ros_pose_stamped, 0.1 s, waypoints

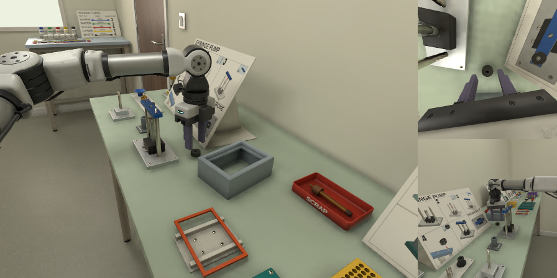R 674 335 49, 0 0 -100, 85 52 0, 44. Base. Camera 483 -264 397, 32 82 -48, 94 -34 3
pose: {position: {x: 0.6740, y: 0.3353, z: 0.0489}, orientation: {x: -0.489, y: -0.872, z: -0.002, w: 0.000}}
gripper: {position: 0.0444}
base: {forward: 0.0000, left: 0.0000, turn_left: 0.000}

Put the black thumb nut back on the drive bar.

pose: {position: {x: 0.6752, y: 0.3346, z: 0.0214}, orientation: {x: -0.489, y: -0.872, z: -0.002, w: 0.000}}
base: {forward: -0.0004, left: 0.0001, turn_left: 0.000}
